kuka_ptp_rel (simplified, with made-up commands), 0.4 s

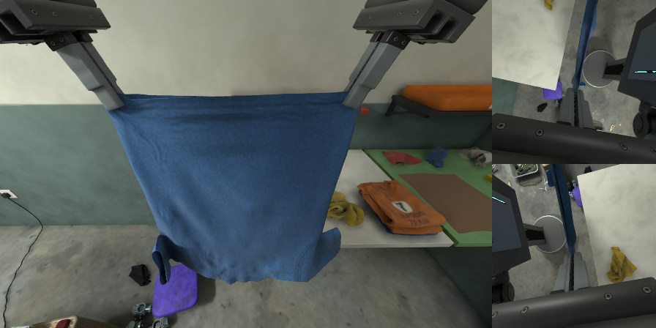R joints 159 27 -110 98 -72 67 -100, 387 -148 1335, -1 29 -96, 100 2 -1, 3. L joints 167 29 -123 102 -60 70 -96, 381 179 1335, 1 -29 -96, -100 -2 0, 3. Torso joints 698. Base. Head 0 37. Camera 137 0 1408, 80 0 -60, 0 -100 0

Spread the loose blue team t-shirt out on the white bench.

R: PTP_REL {A1 -0.25, A2 -0.20, A3 -0.28, A4 -0.31, A5 0.06, A6 -0.07, A7 -0.29}
R: GRIP(0.4)
L: PTP_REL {A1 -0.21, A2 -0.18, A3 -0.28, A4 -0.31, A5 0.03, A6 0.02, A7 -0.31}
L: GRIP(5.2)
SET_base({forward 0.4, left 0.0, turn_left 0.00})
